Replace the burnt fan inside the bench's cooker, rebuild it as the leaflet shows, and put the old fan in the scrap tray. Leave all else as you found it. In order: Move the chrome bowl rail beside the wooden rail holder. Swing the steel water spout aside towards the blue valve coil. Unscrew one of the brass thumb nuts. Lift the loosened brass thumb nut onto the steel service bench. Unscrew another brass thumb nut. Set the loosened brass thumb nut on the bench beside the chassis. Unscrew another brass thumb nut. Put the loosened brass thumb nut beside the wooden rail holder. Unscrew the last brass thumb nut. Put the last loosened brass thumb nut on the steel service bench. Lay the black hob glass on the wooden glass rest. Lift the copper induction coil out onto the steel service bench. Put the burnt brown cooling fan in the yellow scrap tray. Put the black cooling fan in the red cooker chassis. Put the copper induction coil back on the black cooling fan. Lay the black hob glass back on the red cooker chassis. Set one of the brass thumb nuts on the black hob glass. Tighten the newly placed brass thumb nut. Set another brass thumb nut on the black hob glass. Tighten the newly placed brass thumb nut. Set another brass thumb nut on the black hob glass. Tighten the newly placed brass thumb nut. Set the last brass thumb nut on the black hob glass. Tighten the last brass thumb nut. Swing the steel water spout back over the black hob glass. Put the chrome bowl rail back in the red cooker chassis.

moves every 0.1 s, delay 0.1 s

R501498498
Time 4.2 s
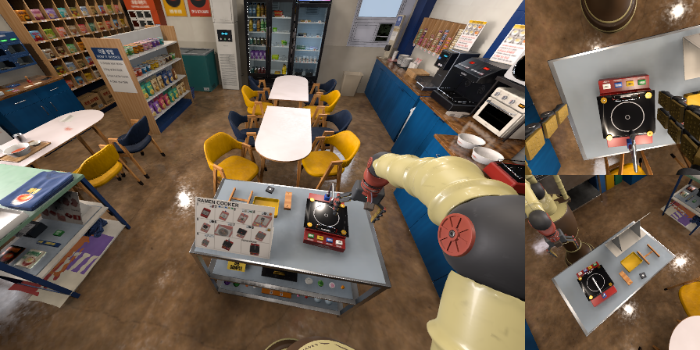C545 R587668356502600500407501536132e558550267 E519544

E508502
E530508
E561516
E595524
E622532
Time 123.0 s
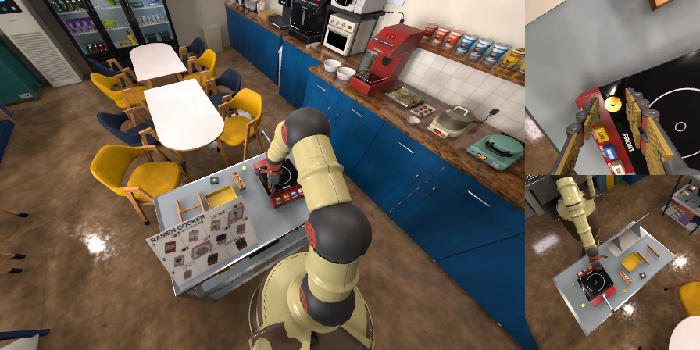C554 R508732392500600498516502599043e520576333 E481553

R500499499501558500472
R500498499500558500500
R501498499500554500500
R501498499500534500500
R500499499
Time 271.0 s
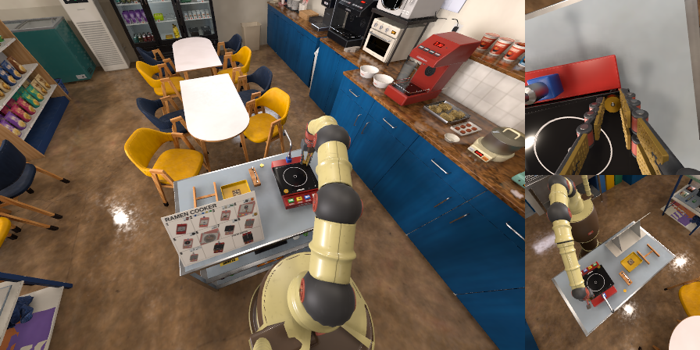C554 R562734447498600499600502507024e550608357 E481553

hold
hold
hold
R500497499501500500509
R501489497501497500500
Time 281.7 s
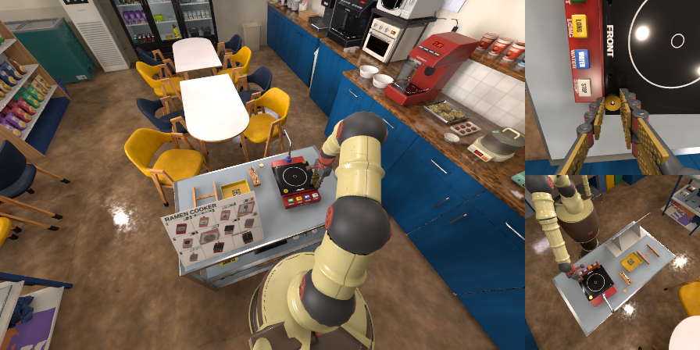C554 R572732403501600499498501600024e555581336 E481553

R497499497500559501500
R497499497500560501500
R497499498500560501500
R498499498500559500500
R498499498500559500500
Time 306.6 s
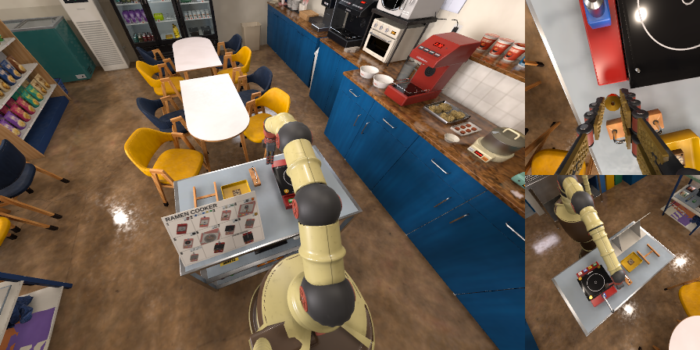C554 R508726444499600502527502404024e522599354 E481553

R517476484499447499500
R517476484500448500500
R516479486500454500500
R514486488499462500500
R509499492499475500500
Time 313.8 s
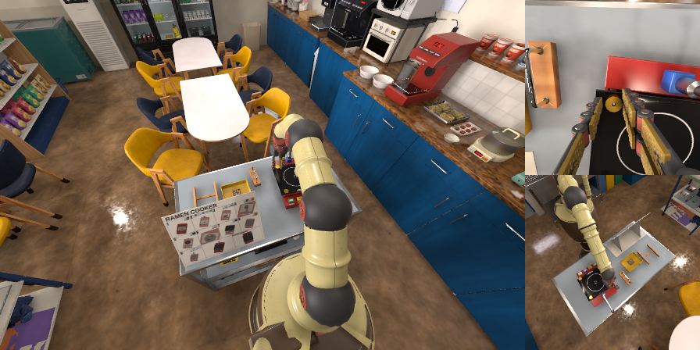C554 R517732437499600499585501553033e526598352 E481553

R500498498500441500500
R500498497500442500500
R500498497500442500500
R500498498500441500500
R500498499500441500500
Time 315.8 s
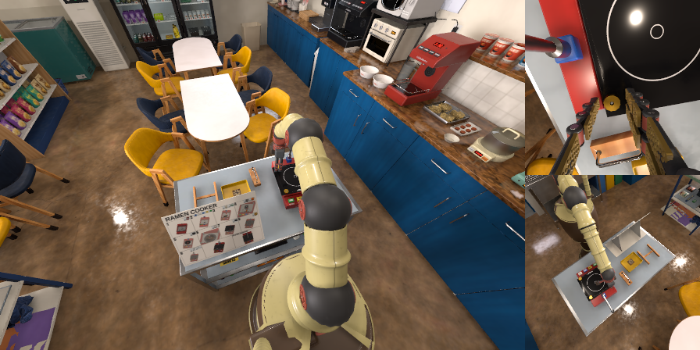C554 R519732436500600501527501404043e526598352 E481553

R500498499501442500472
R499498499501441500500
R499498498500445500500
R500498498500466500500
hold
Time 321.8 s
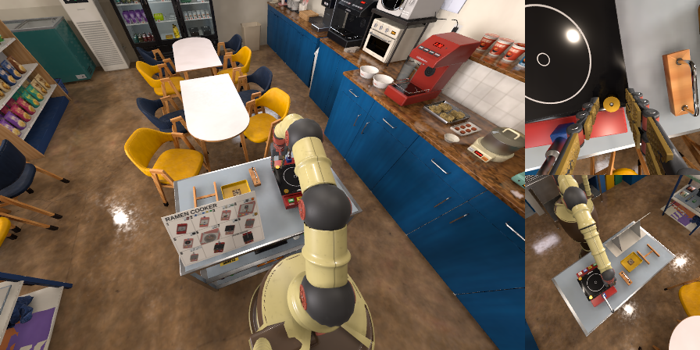C554 R518732435502600500404502471043e526598352 E481553

R500498499500442500500
R500498498500442500500
R499498499500441500500
R499498499500441500500
R499498499500442500500
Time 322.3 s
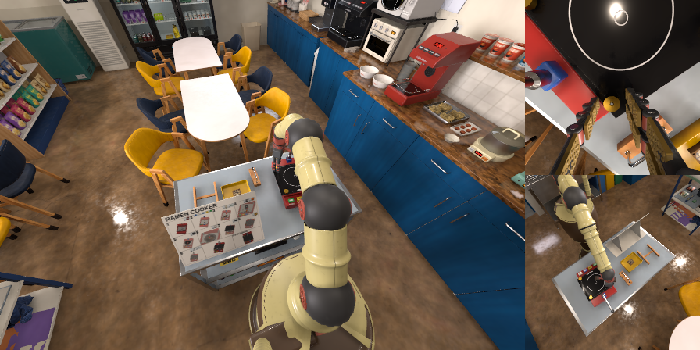C554 R519732436500600501483501401043e526598352 E481553

R500498499500442501500
R500498499500442501500
R500498498501442500472
R500498498501441500500
R500498498500445500500
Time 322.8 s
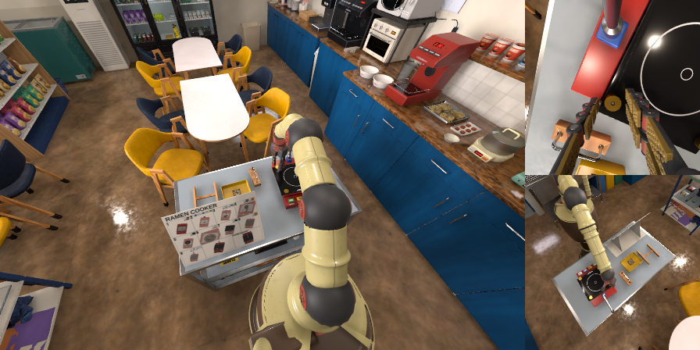C554 R519732436499600501580501441043e526598352 E481553

R500498499500466500500
hold
hold
hold
hold
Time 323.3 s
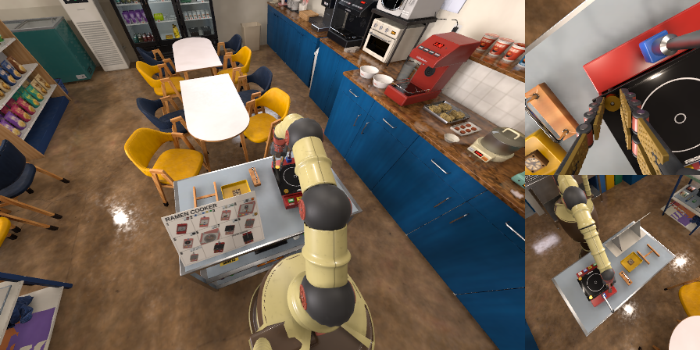C554 R518732437499600500598501478025e526598352 E481553

hold
R499498499500524500500
R499498499500549500500
R499498499500558500500
R499499499500559500500
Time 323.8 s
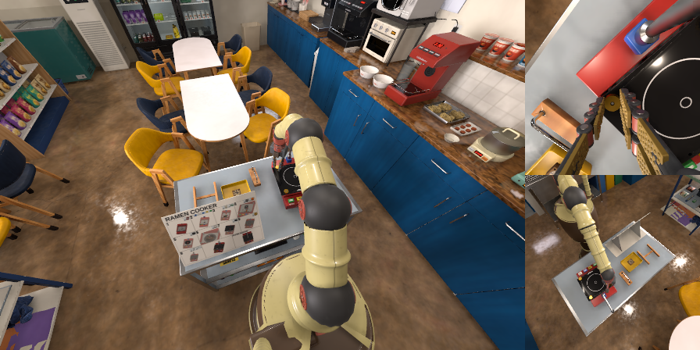C554 R519732437499600500577501436024e526598353 E481553

R499499499500559500500
R500499498500559500500
R500498498500558500500
R500498498500558500500
R500498498500559500500
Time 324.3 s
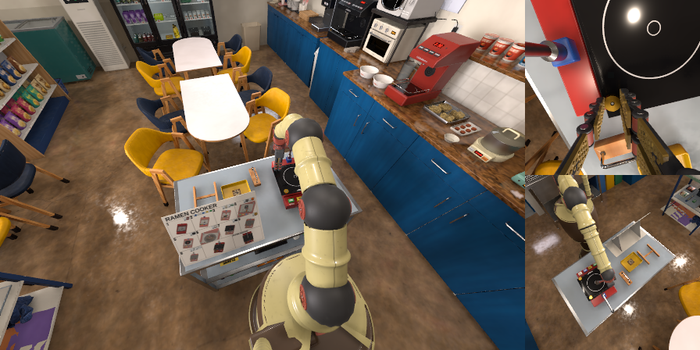C554 R519732436500600501478501403024e526598352 E481553

R500498498500559500500
R500498498500559500500
R500498498500558500500
R499498497500558500500
R499498497500559500500
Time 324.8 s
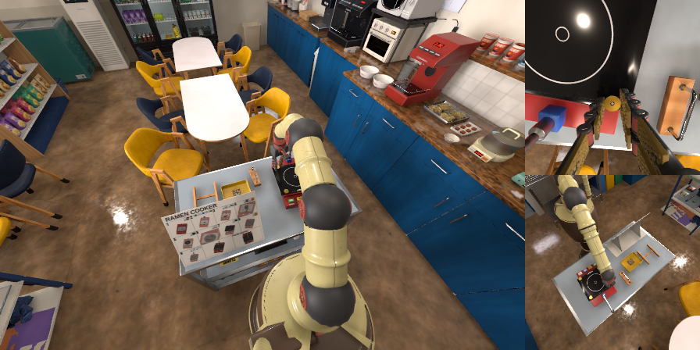C554 R518732435501600501403501477024e526598352 E481553

R499498497500559500500
R499498497500558500500
R499498497500558500500
R498498498500559500500
R498498498500559500500
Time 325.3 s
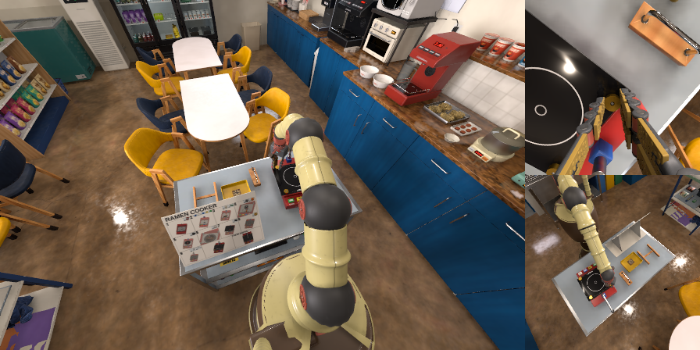C554 R517733436501600499436501577024e526598352 E481553

R498499498500558500500
R498498498500558500500
R497498498500559500500
R497498498500559500500
R497498499500558500500
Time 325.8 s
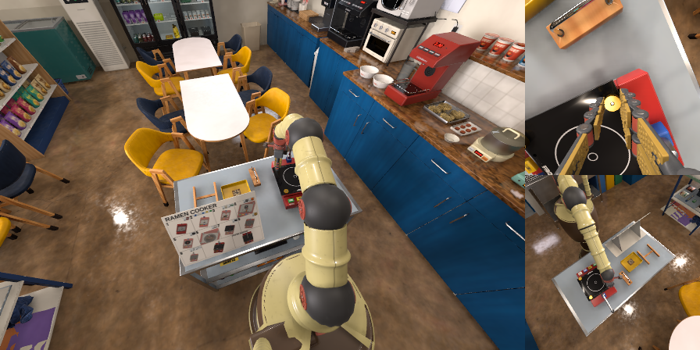C554 R517733437500600499540501592024e526598352 E481553

R498498499500558500500
R498498499500555500515
R498498499500534500509
R498497499500512500500
hold
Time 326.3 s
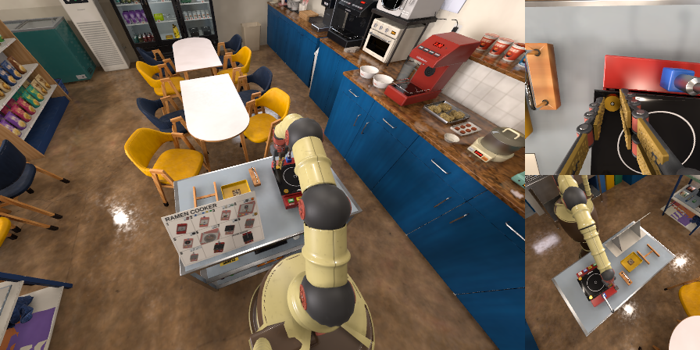C554 R518733437499600499595501530024e526598353 E481553

hold
R500498499
R501498499500495501500
R501498498500475501500
R500498498501453500500
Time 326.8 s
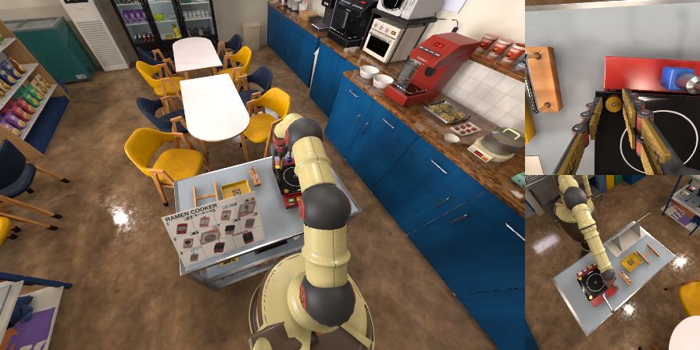C554 R518732437498600499593502537033e526598353 E481553

R500498499501443500500
R500498499500441500500
R500498499500440500500
R500498498500440500500
R500498498500441500500
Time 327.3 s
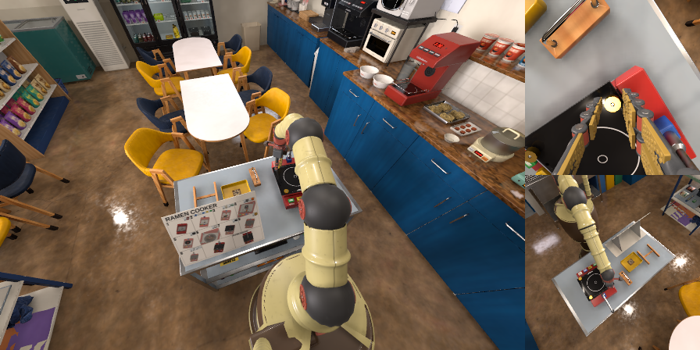C554 R517732437500600499511501599033e526598353 E481553

R500498498500441500500
R500498499500441500500
R500498499500441500500
R500499499500441500500
R500499499500441500500
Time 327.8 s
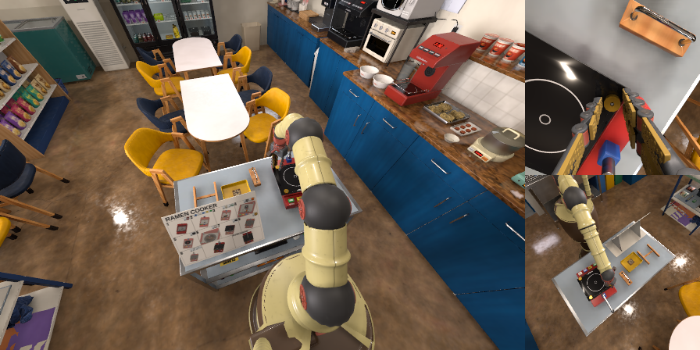C554 R517732436501600499416502554033e526598353 E481553

R500498499500441500500
R500498499500445500482
R500498498500465500500
Re500510499
hold
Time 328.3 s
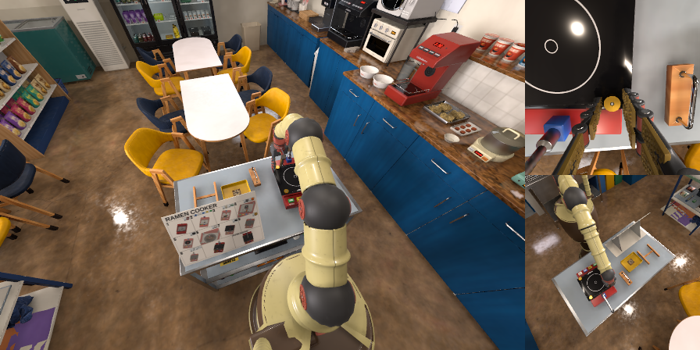C554 R518732435501600500405501470033e526599352 E481553

R500498499
hold
hold
hold
hold
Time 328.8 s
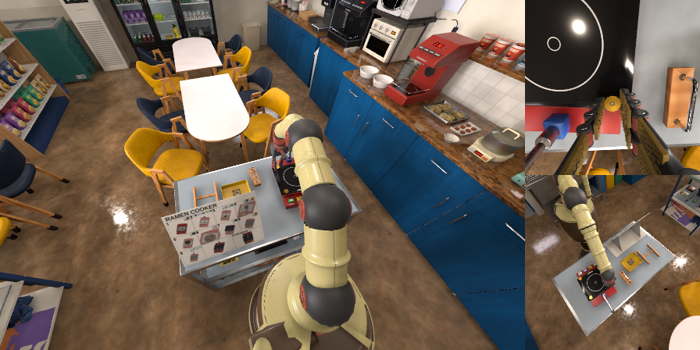C554 R518732435501600500404501470024e526599353 E481553

hold
R500499498500504500500
R500499498501525500500
R500499498501547500500
R499499498500557500500
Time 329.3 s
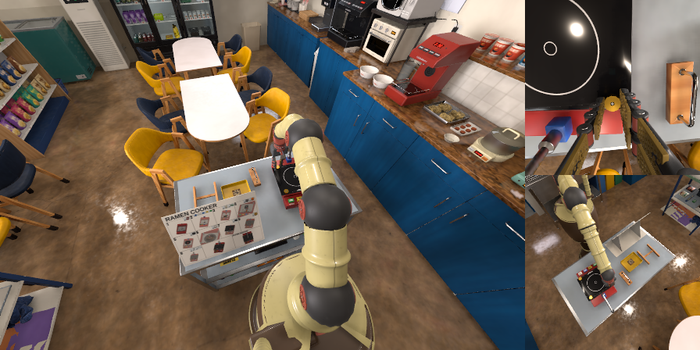C554 R518732435502600500400502496024e526599352 E481553

R499499498500559500500
R499499498500559500500
R499499498500559500500
R499499498500559500500
R499499498500559500500
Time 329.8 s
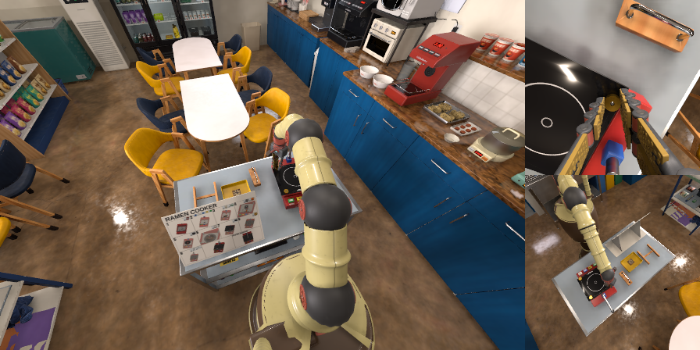C554 R517732436501600499452502588024e526599352 E481553

R499499498500559500500
R499499498500560500500
R499499498500560500500
R499499498500560500500
R499499498500561500500
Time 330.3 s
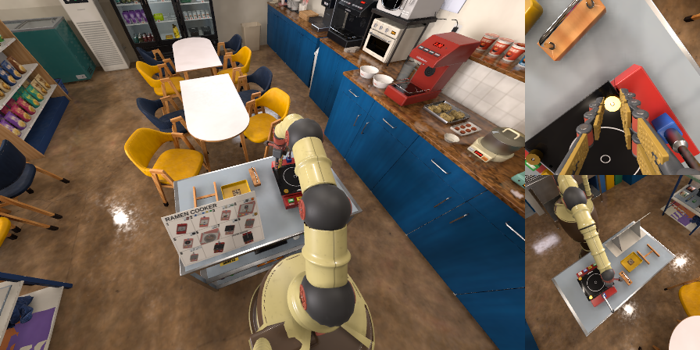C554 R517732437500600499557501582025e526598352 E481553

R499499499500557500500
R500499499500535500500
R500499498500513500500
R500499497
hold
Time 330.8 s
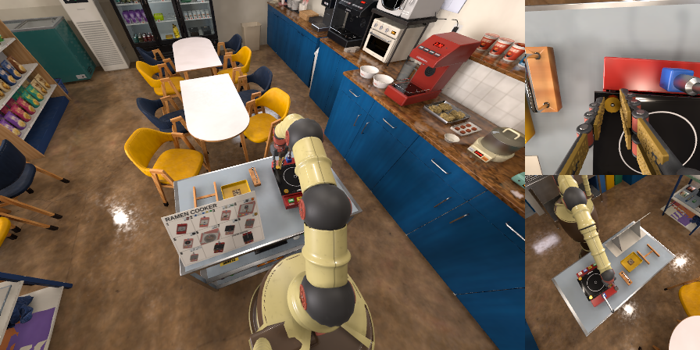C554 R518733437499600499595502530024e526599352 E481553

R500499497500501500514
R500499497500501500512
hold
hold
hold
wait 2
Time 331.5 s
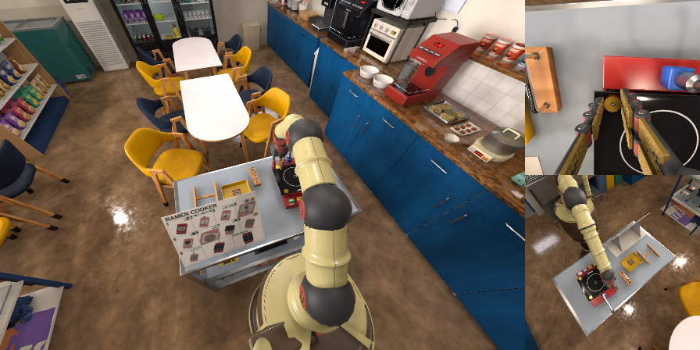C554 R518733437499600499595502530034e526598352 E481553

hold
R500496499500500500508
R502487500
R507478500
R520472501500502500500
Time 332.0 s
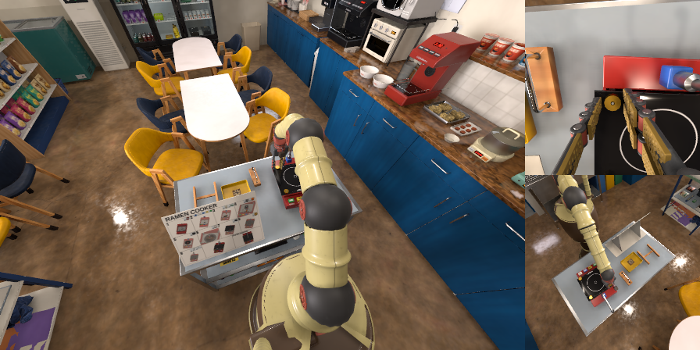C554 R519730437499600499596502529036e527596351 E481553

R532471502500504500497
R540469503500505500500
R540469504500505500500
R531475511500504500500
R518483519500503499500
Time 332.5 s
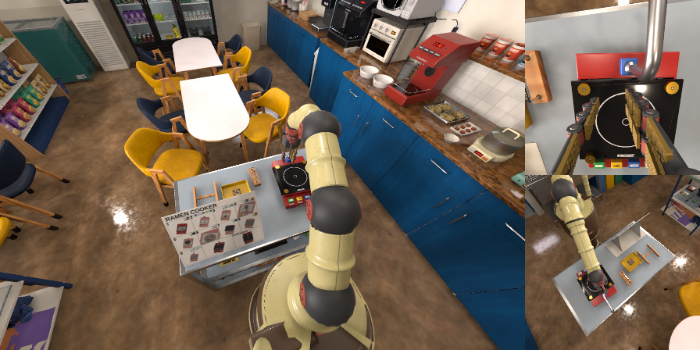C554 R537714440498600500598502522037e537589349 E481553

R504491524
R496496523500500499466
R494498517500500500500
R496498511
R498497504
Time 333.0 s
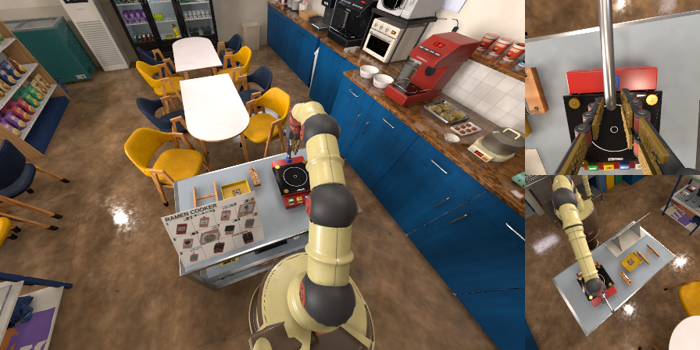C554 R538712451499600499598502520020e537597354 E481553

hold
hold
hold
hold
R499495499
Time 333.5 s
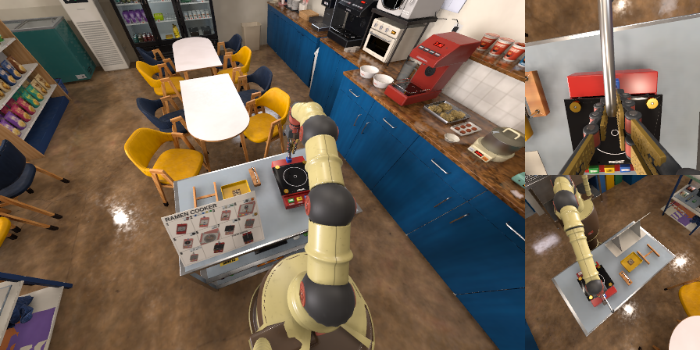C554 R538712452498600499598502520011e537597355 E481553

hold
hold
R499488499
R499481499500499500500
R498479498500495500500
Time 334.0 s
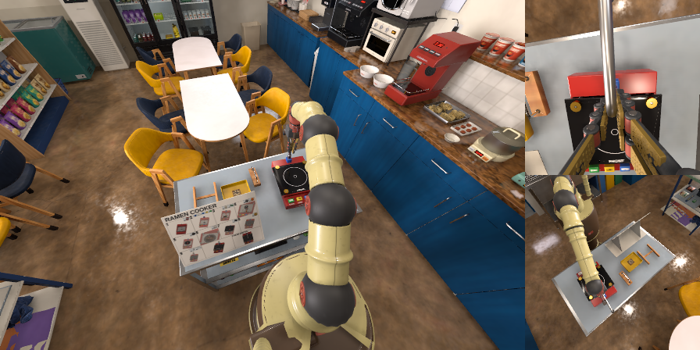C554 R538708452499600499598502521011e536595354 E481553

R498489497500490500500
R499494499500479500500
R499497501500467500500
R499498500501461500500
R499498499501459500500
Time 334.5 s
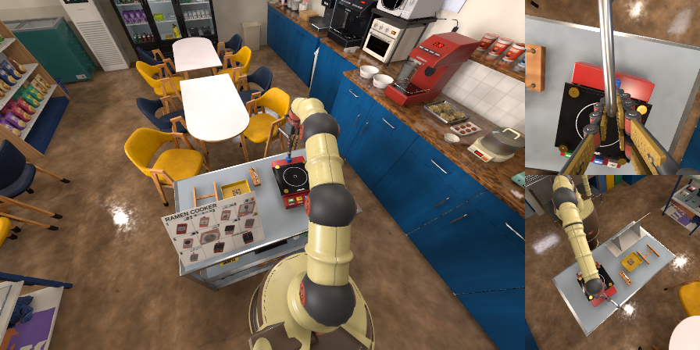C554 R537705453499600499578502563011e536595354 E481553

R499497499501458500500
R499497499500458500500
R499498500500458500500
R499499500500457500500
R500499499500457501500
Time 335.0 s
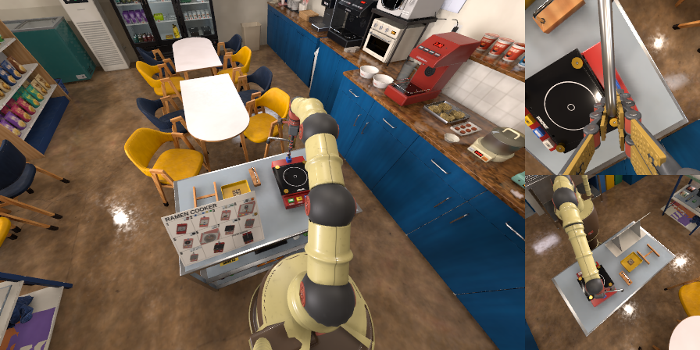C554 R536705453500600498508501600011e536595354 E481553

R500498498500458501500
R500497498500458500500
R500497499500457500500
R499498499500457500500
R499498499500458500500
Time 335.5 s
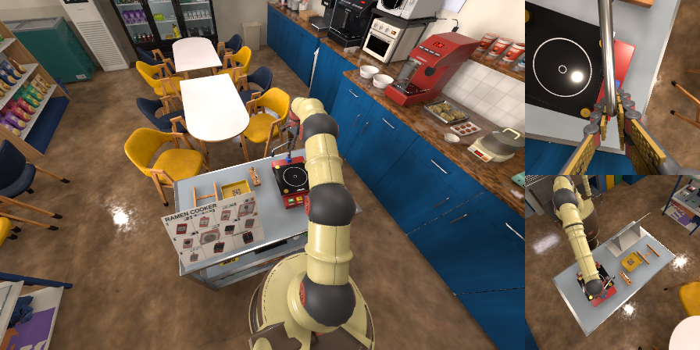C554 R537705452501600499433502575011e536596355 E481553

R499498499500458500500
R499498500500457500500
R499498499500457500500
R499497499500459500500
R500497499500466500500
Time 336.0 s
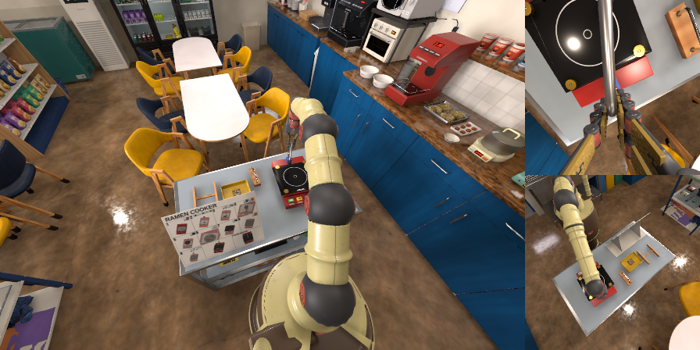C554 R537706452502600500400502504011e536596355 E481553

R500497499500475500500
R500497499500486500500
hold
R499498498
hold
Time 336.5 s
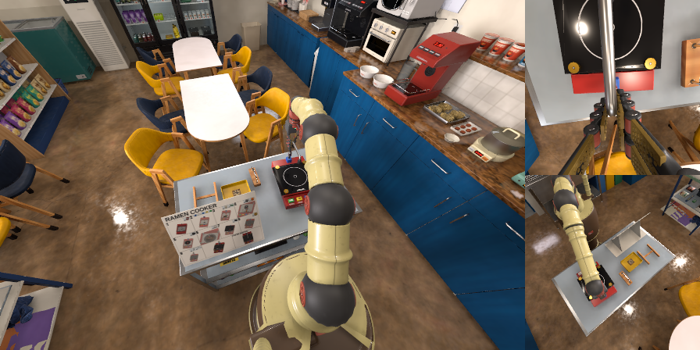C554 R537705453501600500402501480011e536596355 E481553

hold
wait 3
R500499498
hold
hold
R499497498
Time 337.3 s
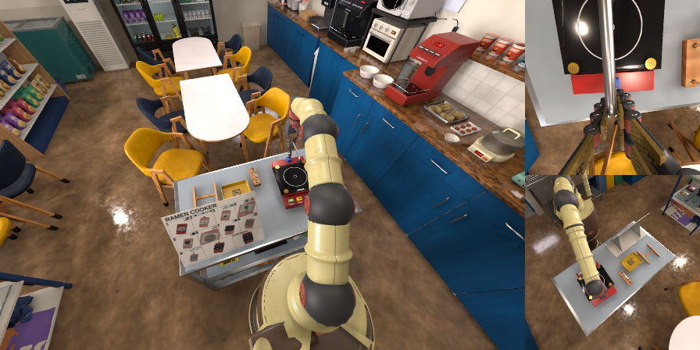C554 R537706453501600500402501480011e536597355 E481553

hold
R499498498
R499502498
R499505498
R499506497
R499505497
R499502498
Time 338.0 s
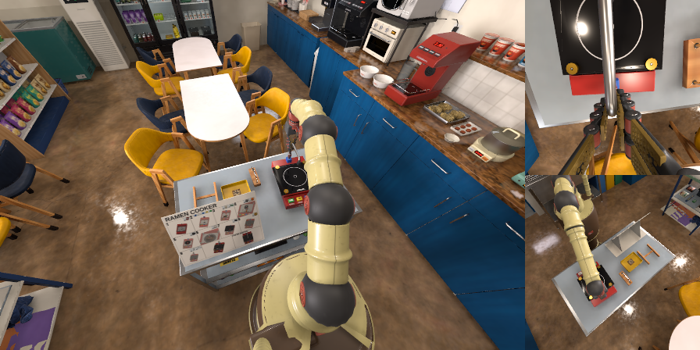C554 R537709452501600500402501480011e536598355 E481553

hold
R499498498
hold
hold
R499501498
R499505498
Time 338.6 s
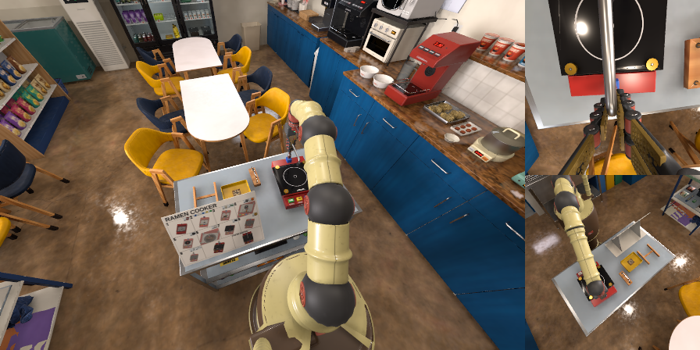C554 R537710453501600501402502480011e536599356 E481553

R499507498
R499506498
R499504497
R499503497
R499501497
